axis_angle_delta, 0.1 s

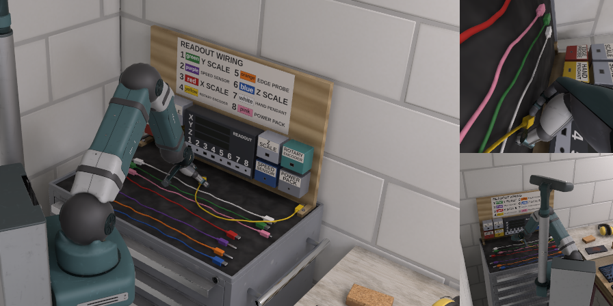R 527 452 10, 67 -5 -74, 1 100 -6, 27, tips 15 -2 124, 20 40 114, 5 40 64. Base. Camera -255 -1235 1118, 41 78 -48, 90 -43 6

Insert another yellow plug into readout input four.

position: 0.0 0.0 0.0; rotation: -0.13 -0.61 -0.78 0.1; gripper: 2.2; thumb: 0.0 0.6 0.0; index: 0.0 -0.1 0.0; middle: 0.0 0.0 0.1
base: 0.0 0.0 0.0
